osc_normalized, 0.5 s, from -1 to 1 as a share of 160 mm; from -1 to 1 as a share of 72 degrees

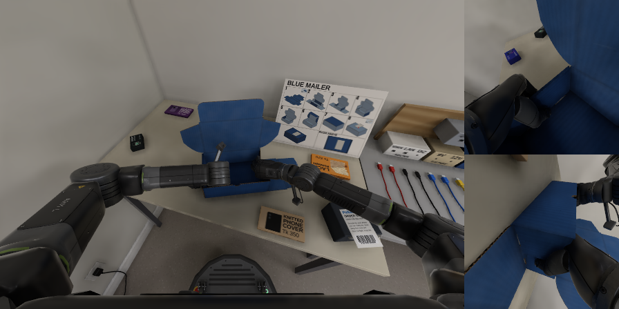R 494 -119 840, 82 11 -57, -14 99 -2, 0, tips 16 38 124, 22 51 126, 4 50 124, -12 48 122, -28 49 109. L 447 124 821, 32 -7 -94, -22 -98 0, 3, tips 18 -28 123, 18 -47 124, 4 -44 124, -13 -47 121, -27 -49 109. Base. Head 0 49. Camera 76 -2 1411, 65 0 -76, 0 -100 0

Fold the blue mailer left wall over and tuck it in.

[0.005, 0.003, -0.003, 0.000, 0.000, 0.000, 1.00, 0.006, -0.001, -0.005, 0.000, 0.000, 0.000, 0.000, 0.000, 0.000, 0.000, 0.000, 0.000, -0.007, 0.003, 0.001, 0.011, -0.015, 0.085, -0.037, 0.045, 0.036, 0.83, 0.007, 0.109, 0.026, -0.015, -0.096, 0.039, -0.002, -0.031, 0.011, 0.000, -0.018, 0.000, -0.001, -0.018, 0.000, 0.000, 0.000, 0.000, 0.000, 0.000]
